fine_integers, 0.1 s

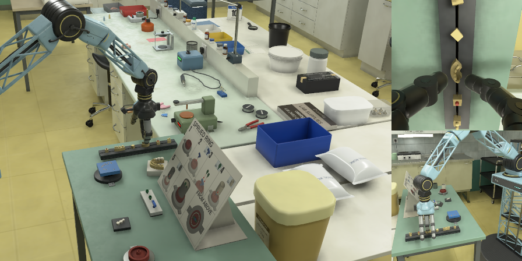R 825 29 921, 0 0 -100, 35 94 0, 21, tips 0 -24 176, 30 124 158, 0 21 178, -30 124 158. Camera -193 -1585 1974, 55 69 -47, 79 -61 3
82514,2881,92119,-5529,-30908,37,2114,0,-2381,17570,3034,12396,15772,0,2063,17796,-3035,12396,15772

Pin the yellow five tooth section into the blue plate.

82542,2783,91500,-5535,-30909,32,2226,0,-2362,17634,3034,12462,15694,0,2154,17819,-3034,12463,15694
